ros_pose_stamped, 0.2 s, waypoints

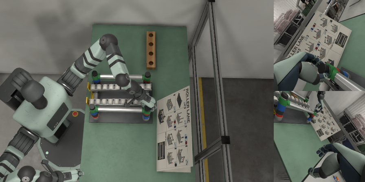R 380 -198 238, -1 -1 -100, 70 71 -1, 46, tips 12 10 104, 20 68 105, 6 68 105, -8 34 56. L 505 294 195, 0 0 -100, -98 -18 0, 23, tips 14 -20 104, 20 -57 105, 5 -55 105, -8 -36 47. Base. Camera 686 -168 1656, -18 33 -93, 86 52 2
right_pose: {position: {x: 0.3801, y: -0.1983, z: 0.2375}, orientation: {x: -0.378, y: -0.926, z: 0.004, w: 0.001}}
right_gripper: {position: 0.0455}
right_thumb: {thumb_x: 0.0123, thumb_y: 0.0101, thumb_z: 0.1043}
right_index: {index_x: 0.0202, index_y: 0.0684, index_z: 0.1052}
right_middle: {middle_x: 0.0056, middle_y: 0.0682, middle_z: 0.1053}
right_ring: {ring_x: -0.0083, ring_y: 0.0336, ring_z: 0.0555}
left_pose: {position: {x: 0.5048, y: 0.2944, z: 0.1955}, orientation: {x: -0.767, y: 0.642, z: 0.001, w: 0.001}}
left_gripper: {position: 0.0234}
left_thumb: {thumb_x: 0.0141, thumb_y: -0.0203, thumb_z: 0.1042}
left_index: {index_x: 0.0201, index_y: -0.0571, index_z: 0.1054}
left_middle: {middle_x: 0.0054, middle_y: -0.0554, middle_z: 0.1051}
left_ring: {ring_x: -0.0083, ring_y: -0.0359, ring_z: 0.0468}
base: {forward: 0.0000, left: 0.0000, turn_left: 0.000}

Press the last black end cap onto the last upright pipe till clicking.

right_pose: {position: {x: 0.3805, y: -0.1982, z: 0.2374}, orientation: {x: -0.378, y: -0.926, z: 0.005, w: 0.001}}
right_gripper: {position: 0.0460}
right_thumb: {thumb_x: 0.0124, thumb_y: 0.0102, thumb_z: 0.1043}
right_index: {index_x: 0.0202, index_y: 0.0685, index_z: 0.1052}
right_middle: {middle_x: 0.0056, middle_y: 0.0684, middle_z: 0.1053}
right_ring: {ring_x: -0.0083, ring_y: 0.0336, ring_z: 0.0556}
left_pose: {position: {x: 0.5048, y: 0.2948, z: 0.1946}, orientation: {x: -0.767, y: 0.641, z: 0.002, w: -0.001}}
left_gripper: {position: 0.0238}
left_thumb: {thumb_x: 0.0137, thumb_y: -0.0193, thumb_z: 0.1042}
left_index: {index_x: 0.0196, index_y: -0.0581, index_z: 0.1054}
left_middle: {middle_x: 0.0050, middle_y: -0.0560, middle_z: 0.1049}
left_ring: {ring_x: -0.0082, ring_y: -0.0352, ring_z: 0.0474}
base: {forward: 0.0000, left: 0.0002, turn_left: 0.000}
